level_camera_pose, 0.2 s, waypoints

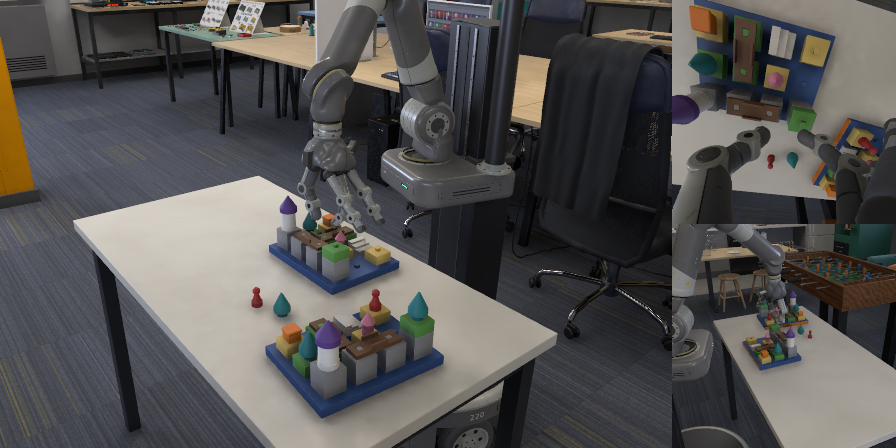R -21 526 1194, -2 100 -8, 73 -4 -68, 36, tips 0 -31 176, 30 125 157, 0 28 178, -30 125 157. Base. Camera 684, 0 42 91, 100 0 0
R495631549498600492573496432036t500500500i500500500m500500500r500500500 B500500500

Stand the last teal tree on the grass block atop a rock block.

R492632544497600493561496421036t500499500m500499500
